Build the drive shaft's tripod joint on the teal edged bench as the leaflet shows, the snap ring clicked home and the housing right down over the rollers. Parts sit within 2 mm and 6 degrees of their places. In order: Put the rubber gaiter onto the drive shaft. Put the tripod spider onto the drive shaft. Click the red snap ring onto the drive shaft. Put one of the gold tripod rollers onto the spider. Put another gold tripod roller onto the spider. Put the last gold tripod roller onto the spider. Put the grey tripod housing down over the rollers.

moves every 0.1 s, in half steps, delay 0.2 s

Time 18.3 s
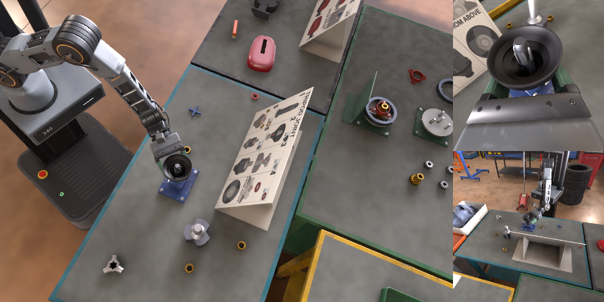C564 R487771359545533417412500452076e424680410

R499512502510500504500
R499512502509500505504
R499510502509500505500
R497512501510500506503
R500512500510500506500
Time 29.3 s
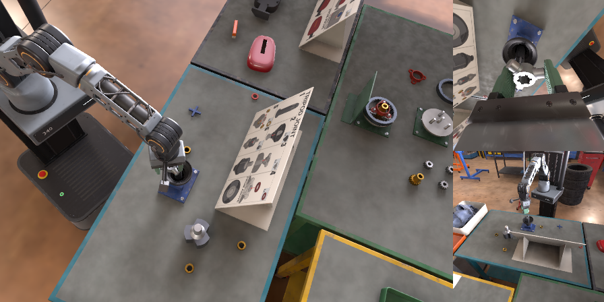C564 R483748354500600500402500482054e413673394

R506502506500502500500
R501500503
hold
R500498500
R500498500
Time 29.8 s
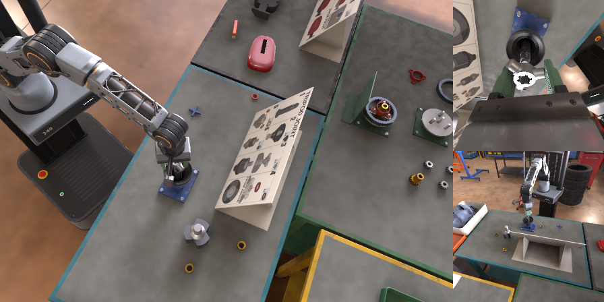C564 R486750358500600500401500486054e414674395

R500502500
R502506501
R503508502
R502510501
R500510500
R497510501
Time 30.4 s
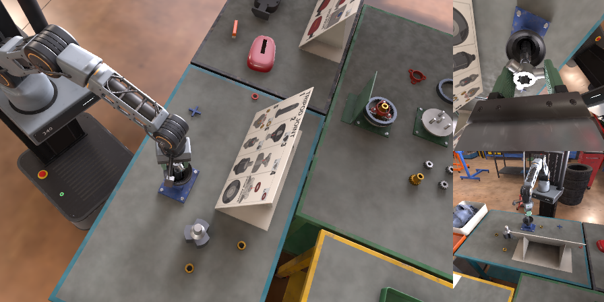C564 R486751358500600500401500486054e415675395

R499508502
R500508500
R501508498
R501508498
R502508501
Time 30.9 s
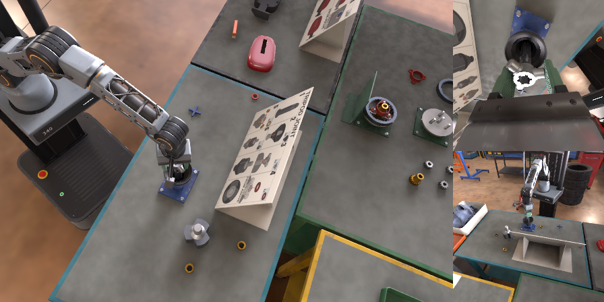C564 R486754358500600500401500486054e415676395

R500508500
R500508500
R500508500
R500506500
R500510500
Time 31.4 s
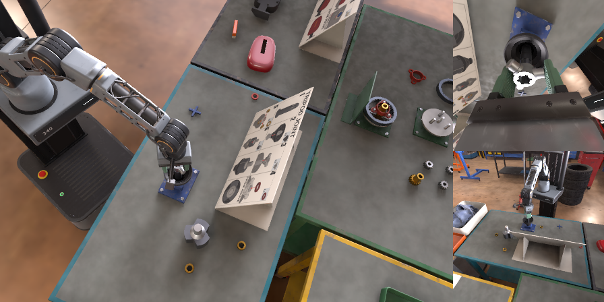C564 R487757358500600500401500486054e416677394

R500514500
R500500500
hold
hold
hold
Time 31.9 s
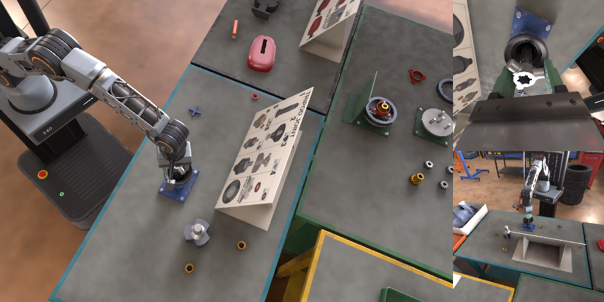C564 R487757358500600500401500486054e416677394

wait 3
R497498501
hold
hold
R500500500
R500502500
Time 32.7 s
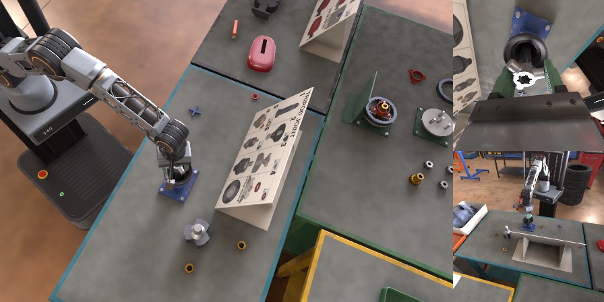C564 R486757358500600500401500486054e416677394

hold
R500502500
R498502499
R498504499
R500504500
R500506500
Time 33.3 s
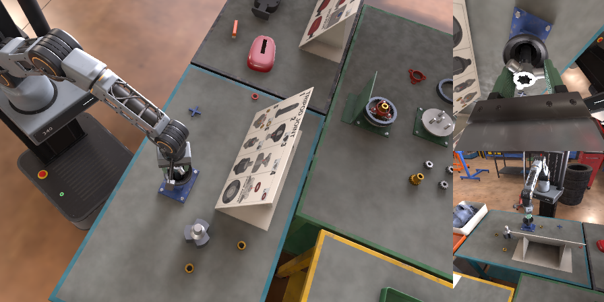C564 R486758358500600500401500486054e416677394

R500506500
R501506503
R501506503
R500506500
R500506500
